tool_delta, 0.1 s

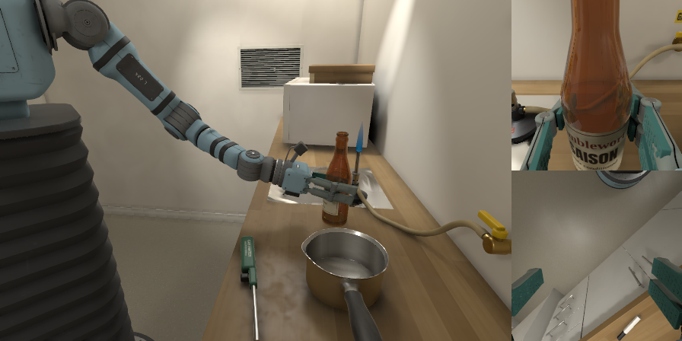R -413 157 25, 0 100 0, 81 0 59, 120. L 207 289 608, 97 21 -13, -14 1 -99, 58. Camera 383, -1 37 93, 100 2 0

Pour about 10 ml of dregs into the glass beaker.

R500500500 L500500500500500500490
